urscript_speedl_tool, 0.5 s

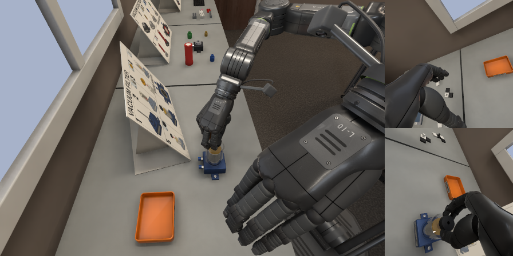R 56 476 375, 0 100 0, -60 0 -80, 25, tips 14 27 124, 24 66 125, 6 67 125, -10 42 56, -22 41 51. L 95 257 112, 0 100 0, 91 0 42, 96, tips 15 12 123, 21 -106 124, 4 -106 125, -13 -107 122, -28 -104 102. Camera 1457, -2 74 67, 100 3 0

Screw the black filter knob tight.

speedl(in_tool([0.001, 0.001, 0.000, 0.00, 0.00, 1.43]), a=5) # right
rq_move(229) # right
set_thumb([0.000, 0.000, 0.000]) # right
set_index([0.000, 0.000, 0.000]) # right
set_middle([0.000, 0.000, 0.000]) # right
set_ring([0.000, 0.000, 0.000]) # right
set_little([0.000, 0.000, 0.000]) # right
speedl(in_tool([0.000, 0.000, 0.000, 0.00, 0.00, 0.00]), a=5) # left
rq_move(0) # left
set_thumb([0.000, 0.000, 0.000]) # left
set_index([0.000, 0.000, 0.000]) # left
set_middle([0.000, 0.000, 0.000]) # left
set_ring([0.000, 0.000, 0.000]) # left
set_little([0.000, 0.000, 0.000]) # left
